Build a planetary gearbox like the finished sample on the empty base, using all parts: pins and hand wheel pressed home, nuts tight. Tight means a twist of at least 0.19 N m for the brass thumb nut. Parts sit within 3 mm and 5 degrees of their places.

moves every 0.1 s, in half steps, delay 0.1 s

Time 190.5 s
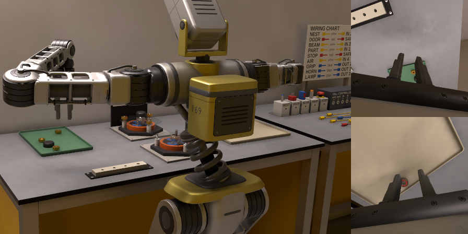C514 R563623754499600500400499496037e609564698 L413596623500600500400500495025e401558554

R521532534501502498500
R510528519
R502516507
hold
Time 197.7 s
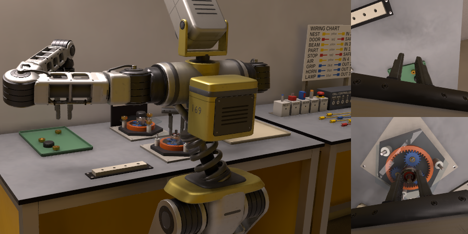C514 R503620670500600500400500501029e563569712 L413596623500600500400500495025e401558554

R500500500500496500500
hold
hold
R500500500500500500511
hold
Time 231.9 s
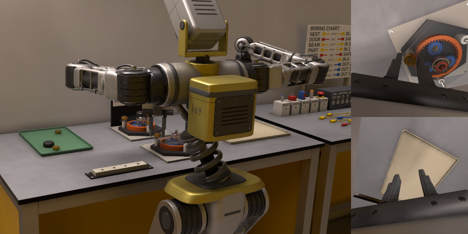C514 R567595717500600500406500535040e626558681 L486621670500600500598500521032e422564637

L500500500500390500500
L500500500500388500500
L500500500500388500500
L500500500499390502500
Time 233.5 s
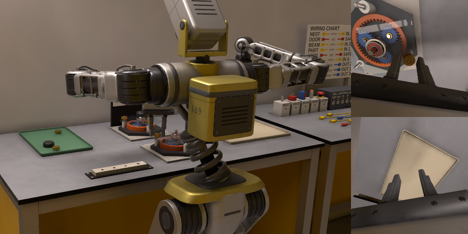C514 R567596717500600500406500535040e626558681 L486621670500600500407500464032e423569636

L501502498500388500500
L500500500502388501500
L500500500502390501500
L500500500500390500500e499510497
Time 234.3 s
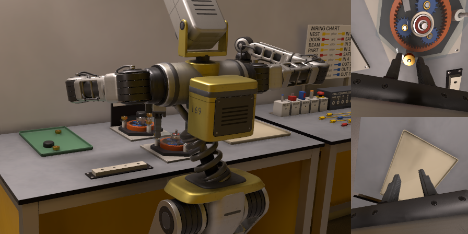C514 R567596717500600500406500535040e626558681 L486621670500600500512500401032e423574636

hold
L500500500500500500468
hold
hold
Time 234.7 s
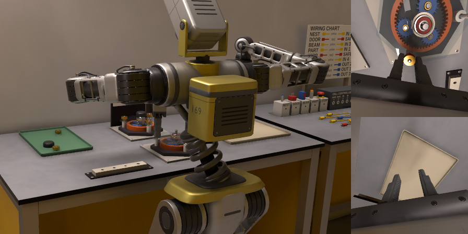C514 R567596717500600500406500535040e626558681 L486621670500600500513500401024e424574636

hold
L500500500500526500500
L500500500500568500500
L501500498500598500500
L501500498500610500500e496482500
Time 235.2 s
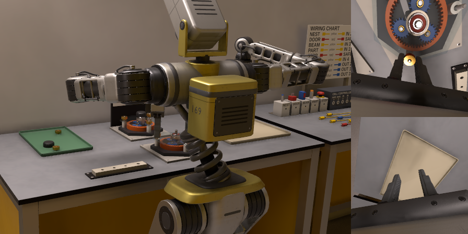C514 R567596717500600500406500535040e626558681 L486621670500600500480500402024e423573636

L501500498500612500500
L501500498500610500500
L501500498500610500500
L499500497500612500500
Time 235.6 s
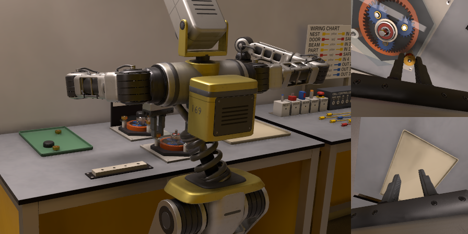C514 R567596718500600500406500535040e626558681 L487621670500600501415500448024e423570636

L499500497500612500500
L499500497500610500500e499484502
L499500497500610500500
L499500497500612500500
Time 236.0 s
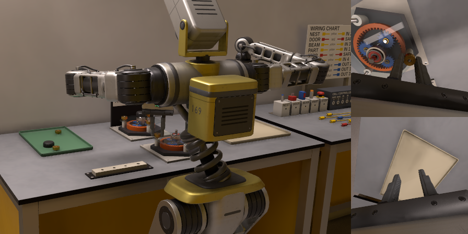C514 R567596717500600500406500535040e626558681 L487622671501600501404500528024e422567636

L499500497499612502500
L499500497499610502500
L499500497499610502500
L499500497500610500500e498490499
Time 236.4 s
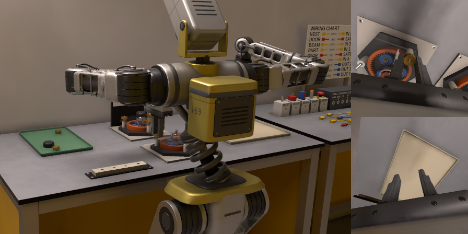C514 R567596718500600500406500535040e626558681 L487622670501600500455500589024e422567636

L498500499500612500500
L498500499501612503500
L498500499501610503500
L498500499500610500500
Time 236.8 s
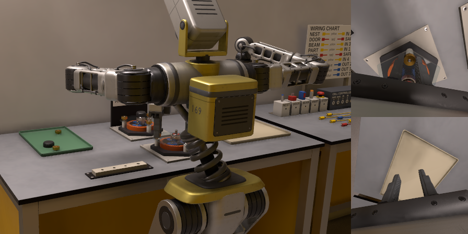C514 R567596717500600500406500535040e626558681 L487622670501600500535500594024e423565637

L498500499500610500500e496490499
L498500499500610500500
L498500499502612501500
L498500499502612501500
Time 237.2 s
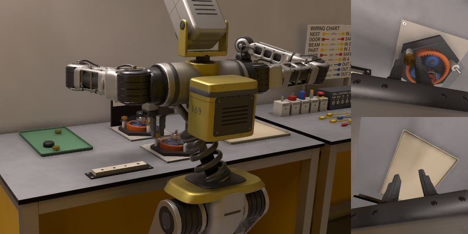C514 R567596717500600500406500535040e626558681 L487622670500600499592500538024e423564637

L498500499500612500500
L498500499500612500500e500492500
L500500500500612500500
L500500500500612500500
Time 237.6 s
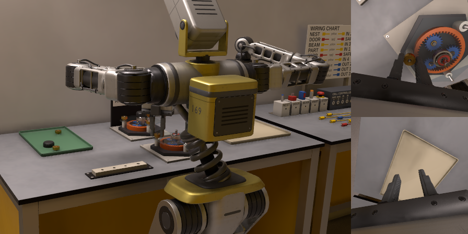C514 R567595717500600500406500535040e626557681 L486622670500600500591500458025e423562637

L500500500500588500500
L500500500500544500500
hold
hold
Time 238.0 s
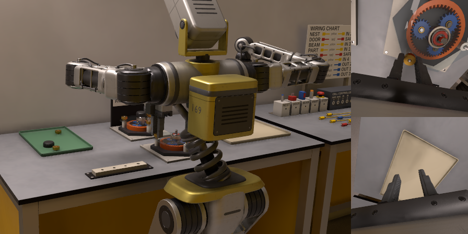C514 R567596717500600500406500535040e626557681 L486622670500600500560500420024e423562637

L500500500500502500510
L500500500500502500508
hold
hold
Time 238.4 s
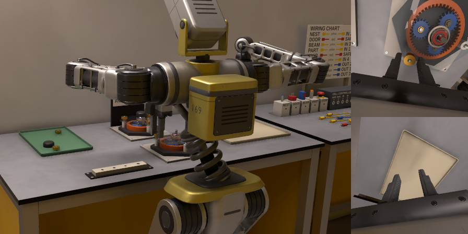C514 R567596717500600500406500535040e626557681 L486622670500600500559500419032e423562637

hold
hold
L500490500
L500480500
L500470500
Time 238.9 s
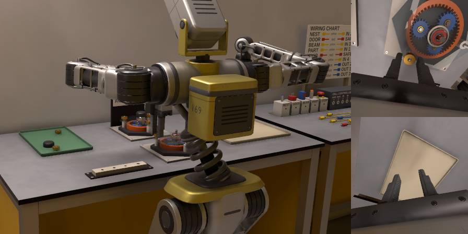C514 R567596717500600500406500535040e626557681 L486620670500600500559500419032e423561637

L496466500500498500500
L477464498500484500500
L453468495500470500503
L435480492500462500500e458486458
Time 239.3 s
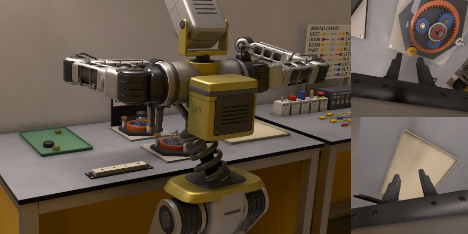C514 R567596717500600500406500535040e626557681 L481612670500600500568500427032e419558633

L426494491500462500500e455488450
L424502492500462500500
L424506492500462500500
L424510492500460500500
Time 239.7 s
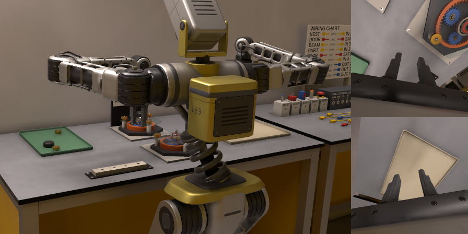C514 R567595717500600500406500535040e626558681 L465612668500600500586500449035e409557622

L424512492500460500500
L422512491499462502500
L422512491499462502500
L424512492500462500500
